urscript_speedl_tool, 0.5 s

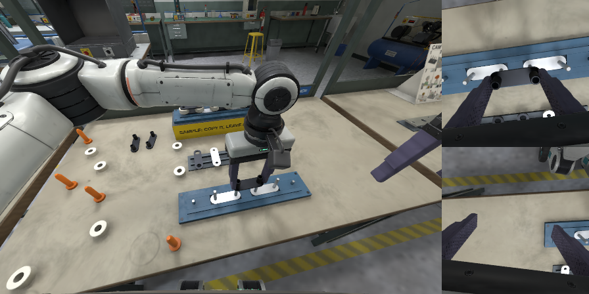R 390 251 164, 0 100 0, -100 0 0, 128. L 77 356 213, 0 100 0, -98 0 -21, 79. Base. Camera 449, 0 72 69, 100 0 0

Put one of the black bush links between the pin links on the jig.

speedl(in_tool([0.000, 0.000, 0.000, 0.00, 0.00, 0.00]), a=5) # right
rq_move(0) # right
speedl(in_tool([0.000, 0.000, 0.016, 0.00, 0.00, 0.00]), a=5) # left
rq_move(124) # left
set_base([0.000, 0.000, 0.000])
